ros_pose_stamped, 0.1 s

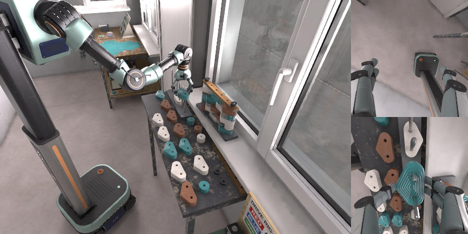R 525 -435 150, 0 0 -100, 83 -56 0, 52, tips 0 -35 145, 12 34 147, -12 34 146. L 424 327 176, 0 0 -100, 0 -100 0, 126, tips 0 75 145, 12 -74 147, -12 -74 147. Base. Camera -296 -1039 782, 61 49 -62, 62 -78 0
right_pose: {position: {x: 0.5253, y: -0.4354, z: 0.1500}, orientation: {x: 0.882, y: 0.471, z: -0.002, w: 0.001}}
right_gripper: {position: 0.0520}
right_thumb: {thumb_x: 0.0000, thumb_y: -0.0347, thumb_z: 0.1451}
right_index: {index_x: 0.0115, index_y: 0.0344, index_z: 0.1466}
right_middle: {middle_x: -0.0115, middle_y: 0.0344, middle_z: 0.1464}
left_pose: {position: {x: 0.4244, y: 0.3267, z: 0.1759}, orientation: {x: 1.000, y: 0.000, z: 0.000, w: 0.000}}
left_gripper: {position: 0.1261}
left_thumb: {thumb_x: 0.0000, thumb_y: 0.0751, thumb_z: 0.1454}
left_index: {index_x: 0.0115, index_y: -0.0741, index_z: 0.1465}
left_middle: {middle_x: -0.0115, middle_y: -0.0741, middle_z: 0.1465}
base: {forward: 0.0000, left: 0.0000, turn_left: 0.000}

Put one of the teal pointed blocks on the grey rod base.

right_pose: {position: {x: 0.5252, y: -0.4355, z: 0.1278}, orientation: {x: 0.882, y: 0.471, z: -0.002, w: 0.002}}
right_gripper: {position: 0.0376}
right_thumb: {thumb_x: 0.0000, thumb_y: -0.0119, thumb_z: 0.1392}
right_index: {index_x: 0.0115, index_y: 0.0156, index_z: 0.1426}
right_middle: {middle_x: -0.0115, middle_y: 0.0166, middle_z: 0.1425}
left_pose: {position: {x: 0.4243, y: 0.3264, z: 0.1761}, orientation: {x: 1.000, y: 0.000, z: 0.000, w: 0.000}}
base: {forward: 0.0000, left: 0.0001, turn_left: 0.000}
